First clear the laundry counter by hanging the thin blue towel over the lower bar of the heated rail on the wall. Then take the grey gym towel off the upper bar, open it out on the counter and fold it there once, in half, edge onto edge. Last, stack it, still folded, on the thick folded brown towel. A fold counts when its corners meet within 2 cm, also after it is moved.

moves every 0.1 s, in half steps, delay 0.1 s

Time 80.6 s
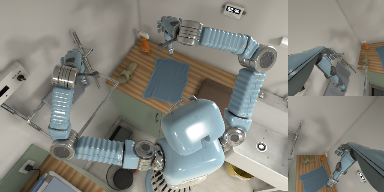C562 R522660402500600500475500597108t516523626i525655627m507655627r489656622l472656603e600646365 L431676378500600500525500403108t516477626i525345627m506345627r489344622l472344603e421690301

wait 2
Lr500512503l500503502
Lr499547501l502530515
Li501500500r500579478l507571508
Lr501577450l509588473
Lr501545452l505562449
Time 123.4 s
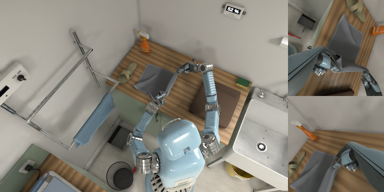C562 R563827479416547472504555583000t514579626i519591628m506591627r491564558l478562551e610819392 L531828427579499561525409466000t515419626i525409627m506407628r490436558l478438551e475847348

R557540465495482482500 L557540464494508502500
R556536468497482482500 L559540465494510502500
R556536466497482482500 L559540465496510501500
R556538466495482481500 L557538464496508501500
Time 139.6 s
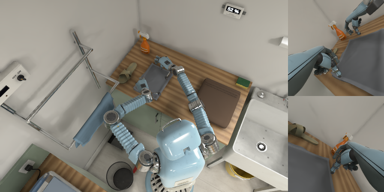C562 R526839502487597521442475578040t516560627i526617627m507617627r491563572l480561562e583817397 L493838450498600508527508404040t516439628i525383628m507383627r491437571l480440563e444785362

R594504437469478480500 L605504439489512498500
R579502444474482482500 L589506447490510497500
R544500468486490490500 L549502471
hold
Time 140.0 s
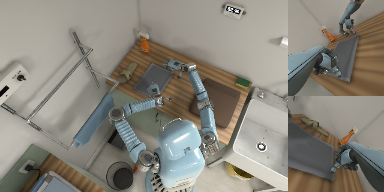C562 R545840489499600502430498572040t516561627i526617627m507617627r491563572l480561562e598815397 L514839438499600501519501402040t516439628i525383628m507383627r491437571l480440563e452784367

L498500501497500499500
L496500501
hold
R503508501 L500508500
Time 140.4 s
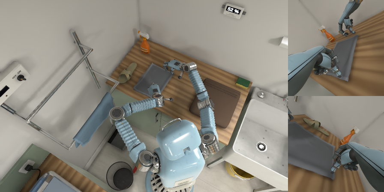C562 R544840489500600501429499571040t516561627i526617627m507617627r491563572l480561562e598814397 L514839438500600500519500402040t516439628i525383628m507383627r491437571l480440563e452784368

R504530505499502498500 L499532503e503512503
R505548509 L498550507
R503550507500502500500 L497548508
R501538504 L497538503
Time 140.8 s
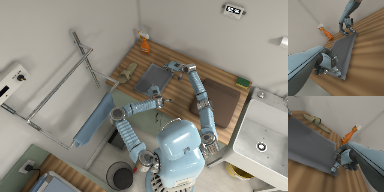C562 R545846490501600500430500571040t516561627i526617627m507617627r491563572l480561562e597816397 L514846439500600500519500402040t516439628i525383628m507383627r491437571l480440563e453787368

R500530500 L497528499
R500520500 L499522498
R502512499
hold
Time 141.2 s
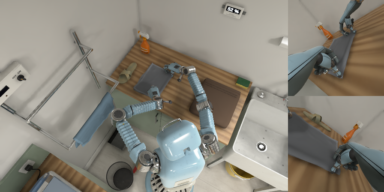C562 R545851491500600501431499572040t516561627i525617627m507617627r491563572l480561562e596818396 L513851439500600501519501402040t516439627i525383627m507383627r491437571l480440563e453791368

L500512500
Rt500504499i500495500m500495500 Lt500496499i500505500m500505500
hold
Rt500505499 Li500505500
Rt500505500i500495501m500495501 Lt500495499i500505500m500505500
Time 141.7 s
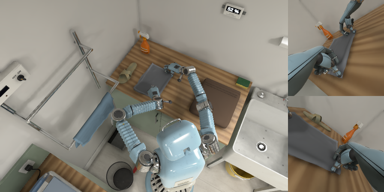C562 R545852491499600501430499572034t516564627i526614627m507614626r491563572l480561562e596818396 L513851439500600500519500402035t516437627i525386627m507385627r491437571l480440563e453791368

Rt500505502i500495501 Lt500495501i500505500m500505500
Rt500505500m500496501 Lt500495501i500505500
Rt500506499i500495500m500495500 Lt500495499i500505500m500505500
Ri500495500m500495500 Lt500494499i500505500m500505500
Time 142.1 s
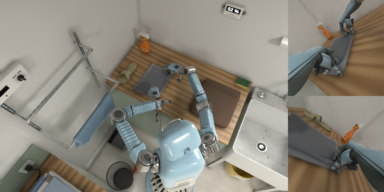C562 R545851491499600501430499572023t517570628i526610627m507610627r491563572l480561562e596818396 L513851440500600501519501402026t516432627i526390627m507389627r491437571l480440563e453791368

Ri500495500m500495500 Li500505500m500505500
Ri500495501m500495501 Li500505500m500505500
R504510500i500495501m500495501 Li500505500m500505500
Ri500495500m500495500 Li499505500m500505500
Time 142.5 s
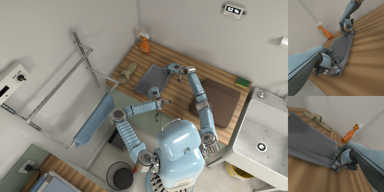C562 R545852491499600501430499572015t517574626i526605627m507605627r491563572l480561562e596818396 L513851440500600501519501402017t516427626i526393627m507394627r491437571l480440563e453791368

Rt499495501i500494500m500495500 Lt500500501i499506500m500505500
Rt499495501i500494500m500495500 Lt500504501i499501500m500505500
Ri499494500m500495500 Lm500505500
Ri499494500m500495500 Lm500505500
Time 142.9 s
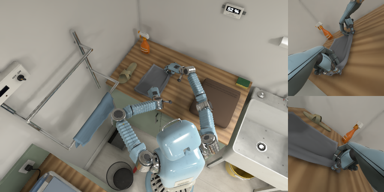C562 R545852491499600501430499572013t516570628i526599627m507599627r491563572l480561562e596818396 L513851440500600501519501402013t516426627i526397627m507398627r491437571l480440563e453791368

Ri499494500m500495501 Lm500505500
Ri500495500m500495501 Lm499506500
Ri500495500m500495500 Lt501491498i500503500m499504499r500500499l500500499
Rt500506499i499499500m499498500 Lt501483494i499508498m499508497r500500496l501500497
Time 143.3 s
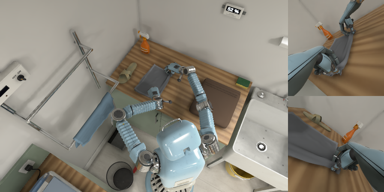C562 R545851491499600501430499572010t516568628i526594627m507595627r491563572l480561562e596818396 L513851440500600501519501402013t516428627i525396627m507401628r491437571l480440563e453791368

Rt501519495i498494498m499494498r500500497l500500498 Lt502476490i498513497m499512495l501500496
Rt502527491i497490496m498489496r500499496l501500497 Lt502479491i498512497m499513495r500500496
Rt502529488i496487495m499486494l501500496 Lr499500496l501500496
Ri496487495r500500496l501500496 Lr499500496
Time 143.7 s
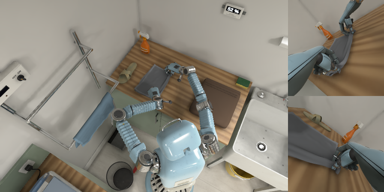C562 R545851491499600501430499572004t516573628i526593627m506594627r491562570l479561560e596818396 L513852440500600501519501402002t516419625i525400626m507402627r491437567l480440559e453791368

Rt503526489r500500496 Lr499500496l501500497
Rm503488496r500500496l500500497 Li498511497r500500496l500500497
Rr500500496l500500497 Ll500500497
R511490500500502500500r499500496l500500497 L504490494500502500500r500500496l500500497
